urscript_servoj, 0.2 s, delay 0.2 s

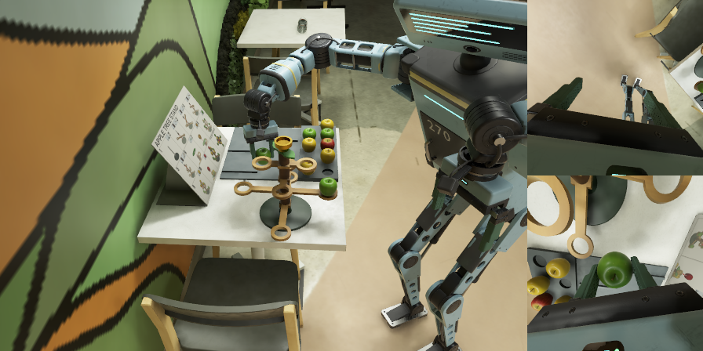R joints 113 62 -104 87 -85 73 -58, 522 -417 870, 0 8 -100, 99 -14 -1, 55. L joints 4 132 33 102 129 -88 31, 435 349 1176, 0 0 -100, 0 -100 0, 110. Torso joints 432. Base. Camera 963 743 1749, -28 -74 -61, -92 39 -5
servoj([1.9686, 1.0775, -1.8127, 1.5116, -1.4909, 1.2760, -1.0186]) # right
rq_move(129) # right
servoj([0.0659, 2.3010, 0.5805, 1.7874, 2.2568, -1.5315, 0.5454]) # left
rq_move(0) # left
set_torso([0.432])
set_base([0.000, 0.000, 0.0000])

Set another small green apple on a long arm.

servoj([1.9437, 0.7374, -1.7391, 1.0058, -1.4122, 1.4014, -1.6822]) # right
rq_move(151) # right
servoj([0.0666, 2.3001, 0.5805, 1.7876, 2.2573, -1.5317, 0.5452]) # left
set_base([0.000, 0.000, 0.0001])
